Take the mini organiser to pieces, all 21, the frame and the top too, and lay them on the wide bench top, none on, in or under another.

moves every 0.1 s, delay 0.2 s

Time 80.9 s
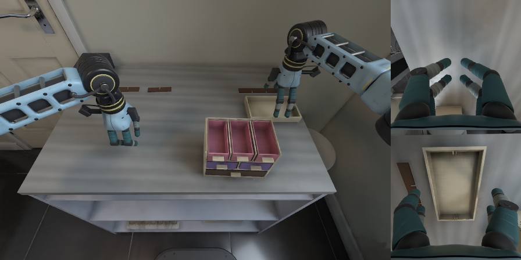C553 R572613369499600499502499400111t519429629i519571629m481571629r481429629e592556295 L452615330500600500504500600016t519516631i519484631m481484631r481516631e391561281 E500553

R513470459
R516474452500502500500
R518476447
R519478445499502500500
R518478444
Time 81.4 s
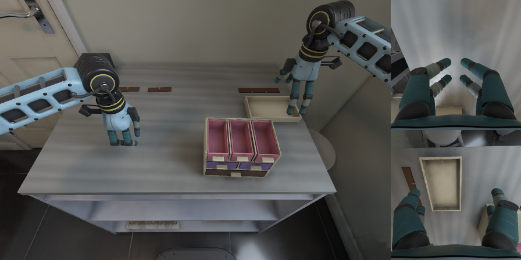C553 R575600358500600500501500400111t519429629i519571629m481571629r481429629e604551287 L452615330500600500504500600016t519516631i519484631m481484631r481516631e391561281 E500553

R518479444498502500500
R517479445
R516481449
R514483455499501500500
R511487465
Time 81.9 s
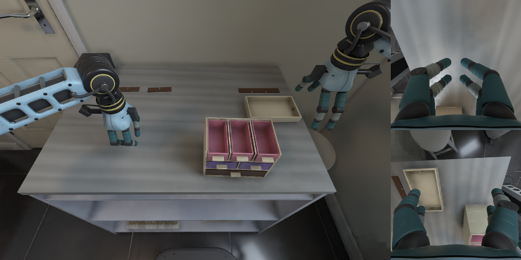C553 R582592337500600500498500400111t519429629i519571629m481571629r481429629e618550271 L452615330500600500504500600016t519516631i519484631m481484631r481516631e391561281 E500553

R508491474499501500500
R504495484
hold
hold
hold
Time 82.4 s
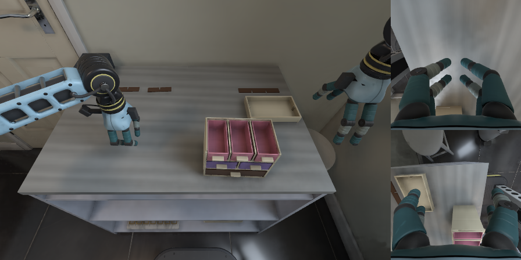C553 R586587325500600500497500400111t519429629i519571629m481571629r481429629e623549260 L452615330500600500504500600016t519516631i519484631m481484631r481516631e391561282 E500553

hold
Lt500503501i500498502m500498501r500503501
Lt500514503i500486504m500486503r500515503
Lt500530504i500468504m500468504r500533504
Lt500541500i500457500m500456500r500543500
Lt500537497i500461497m500461497r500539497
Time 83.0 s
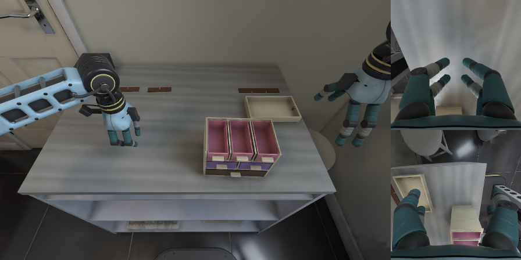C553 R586587324500600499497499400111t519429629i519571629m481571629r481429629e623549259 L452615330500600500504500600040t519529634i519473634m481473634r481527634e391561281 E500553

hold
hold
hold
hold
L503497497t500489499i500511499m500511499r500489499
